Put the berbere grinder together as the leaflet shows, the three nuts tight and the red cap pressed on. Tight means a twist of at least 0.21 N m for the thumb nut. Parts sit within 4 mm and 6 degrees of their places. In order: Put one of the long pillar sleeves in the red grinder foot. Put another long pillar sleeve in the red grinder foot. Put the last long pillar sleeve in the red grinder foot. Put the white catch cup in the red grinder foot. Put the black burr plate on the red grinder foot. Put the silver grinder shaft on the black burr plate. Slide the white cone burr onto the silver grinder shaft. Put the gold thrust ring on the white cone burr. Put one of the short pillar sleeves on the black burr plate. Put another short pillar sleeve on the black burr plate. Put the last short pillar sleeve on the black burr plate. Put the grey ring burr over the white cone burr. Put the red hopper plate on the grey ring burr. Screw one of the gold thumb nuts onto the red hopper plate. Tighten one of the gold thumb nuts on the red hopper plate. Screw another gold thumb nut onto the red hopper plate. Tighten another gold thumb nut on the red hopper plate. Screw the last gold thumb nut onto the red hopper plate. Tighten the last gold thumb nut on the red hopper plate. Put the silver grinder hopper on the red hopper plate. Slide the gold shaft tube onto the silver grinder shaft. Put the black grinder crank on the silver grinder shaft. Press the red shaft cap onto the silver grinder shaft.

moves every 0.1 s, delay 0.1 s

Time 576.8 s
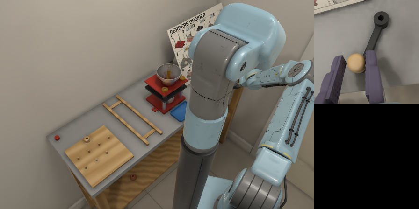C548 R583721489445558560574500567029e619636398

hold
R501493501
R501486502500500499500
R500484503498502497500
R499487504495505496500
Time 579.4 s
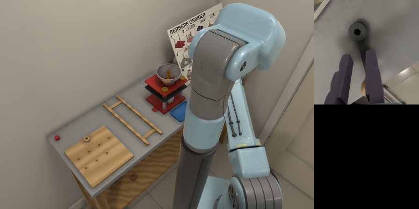C548 R582721498495597525598500521019e560638415

R500517501
R498514500
R499508499
hold
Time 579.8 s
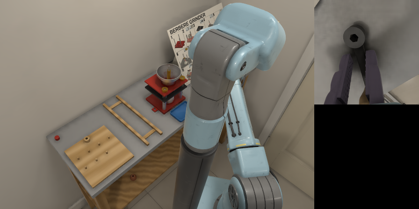C548 R582728498495597525598500521019e560643416

R500500500500500500490
R499501500500500500481
R500500500
hold
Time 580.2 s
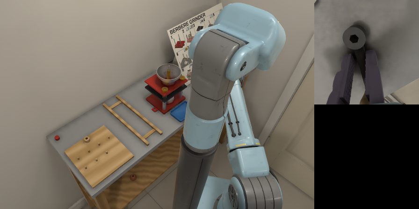C548 R581728498495597525598500521012e560643416

hold
hold
hold
hold
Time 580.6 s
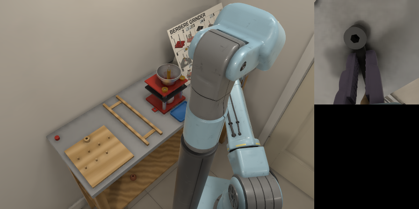C548 R582728498495597525598500521010e560643416

R500491500
R499481500500499500500
R494475497500494500500
R488476494500489500500
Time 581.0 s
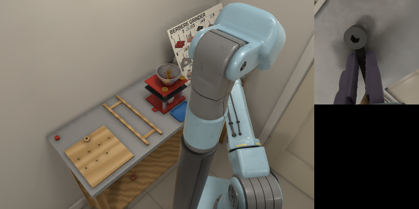C548 R581723498494597525597500523010e560640415

R483476492500486500500
R481476491500484500500
R481478491499482500500
R480479491499482500500
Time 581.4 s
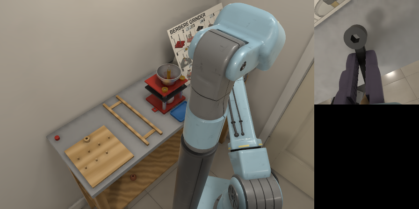C548 R574713495489597524590499544010e559630411

R481480491500482500500
R481480490500482500500
R481481490500482500500
R480481491499482500500
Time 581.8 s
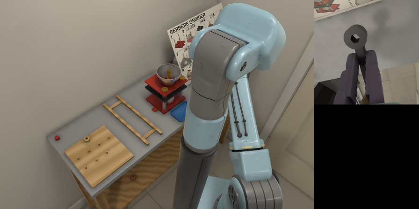C548 R565704490483597520574499567010e558622408

R481482490499483500500
R481482490500483500500
R481482490500482500500
R481482491500482500500
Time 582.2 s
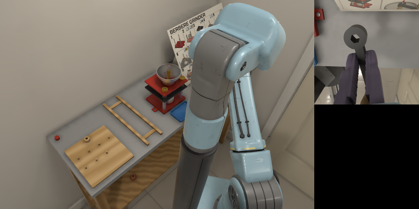C548 R557696486479597514554499584010e557616404

R482482491499482500500
R481483490499482500500
R481483490500482500500
R481483490500483500500
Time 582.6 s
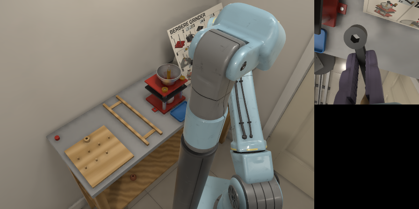C548 R549688482476597507528500596010e556612401

R482483490500483500500
R481485491500482500500
R481484490500482500500
R481484490499482500500
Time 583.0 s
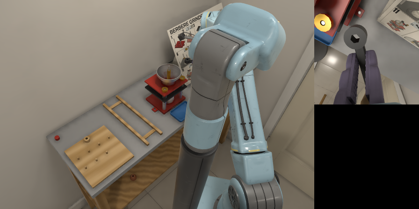C548 R540681477474597501501499600010e555609399

R482485490499482500500
R482486491500482500500
R482486490500483500500
R482486490500483500500
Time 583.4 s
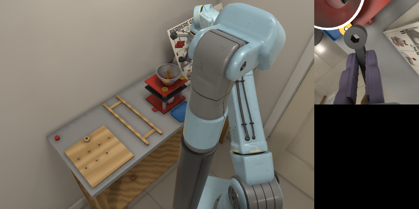C548 R532674473475597493474500597010e553607397

R481487490500482500500
R481488490500482500500
R482490491500482500500
R482492491500482500500
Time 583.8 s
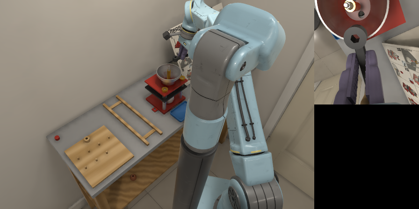C548 R524669469478597487449500586010e550606396

R484497491500484499500
R487502493500487499500
R492508495499492500500
R496513498499496500500
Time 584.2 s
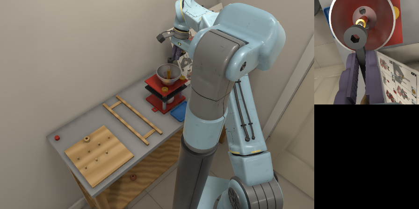C548 R518668465482597483431500572010e547606395

R498509499
hold
R500500500
hold
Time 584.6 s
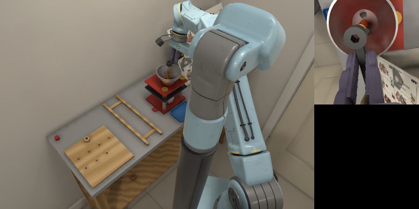C548 R517671465482597481430501571010e546607396

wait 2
R500501500
R500503500
R500504500
R500505500
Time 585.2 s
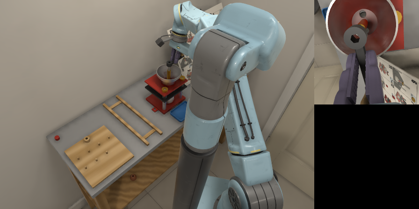C548 R517672465482597482430501571010e546608396

R500505500
R500505500
R500504500
R500503500
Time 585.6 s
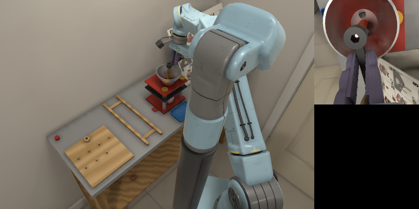C548 R517674465482597481430501571010e546608397

R500503500
R500503500
hold
hold
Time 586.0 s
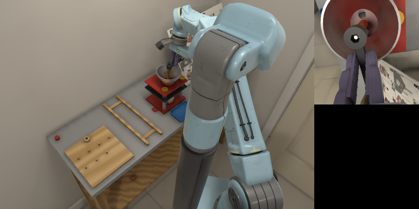C548 R517675465482597481430501571010e546608397

hold
R500503500
R500506500
R500507500
R500506500500500501514
